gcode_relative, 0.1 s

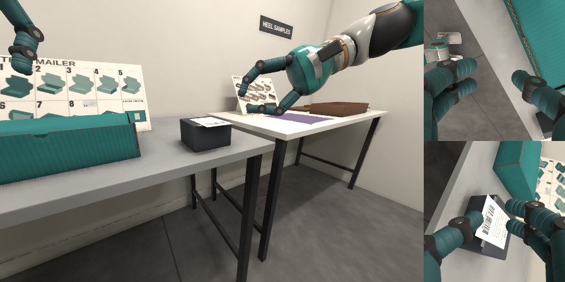R 495 -78 138, 8 88 -47, 22 44 87, 22, tips 0 -20 145, 12 19 147, -12 19 147. L 387 270 192, 0 1 -100, 100 0 0, 35, tips 0 26 145, 12 -25 147, -12 -26 146. Base. Head 0 19. Camera 189 0 151, 95 0 -33, 0 -100 0

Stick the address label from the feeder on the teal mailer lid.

T1 G91 G1 X1.7 Y0.4 Z-0.9 A2.7 B1.1 C-2.2 S22.3
T2 G91 G1 X0.0 Y0.0 Z0.0 A0.0 B0.0 C0.0 S35.1
